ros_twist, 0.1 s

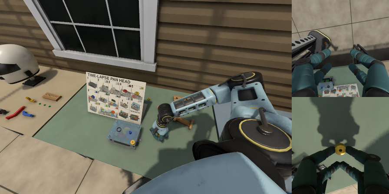R 299 -226 49, -3 12 -99, -98 -20 0, 18, tips 19 -17 130, 19 17 130, -19 5 127, -19 -7 127. L 236 472 372, 0 0 -100, 82 57 0, 40, tips 19 28 131, 19 -28 131, -19 -28 131, -19 27 131. Base. Head -30 48. Camera 119 -39 675, 58 -33 -74, -50 -87 0

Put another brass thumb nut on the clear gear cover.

right_twist: {linear: {x: 0.083, y: 0.095, z: 0.076}, angular: {x: 0.00, y: -0.01, z: 1.37}}
right_gripper: {position: 0.003}
right_thumb: {thumb_x: 0.000, thumb_y: 0.000, thumb_z: 0.000}
right_index: {index_x: 0.000, index_y: 0.000, index_z: 0.000}
right_middle: {middle_x: 0.000, middle_y: 0.000, middle_z: 0.000}
right_ring: {ring_x: 0.000, ring_y: 0.000, ring_z: 0.000}
left_twist: {linear: {x: 0.000, y: 0.000, z: 0.000}, angular: {x: 0.00, y: 0.00, z: 0.00}}
left_gripper: {position: 0.040}
left_thumb: {thumb_x: 0.000, thumb_y: 0.000, thumb_z: 0.000}
left_index: {index_x: 0.000, index_y: 0.000, index_z: 0.000}
left_middle: {middle_x: 0.000, middle_y: 0.000, middle_z: 0.000}
left_ring: {ring_x: 0.000, ring_y: 0.000, ring_z: 0.000}
cmd_vel: {linear: {x: 0.000, y: 0.000}, angular: {z: 0.00}}
head: {pan: 0.00, tilt: 0.00}
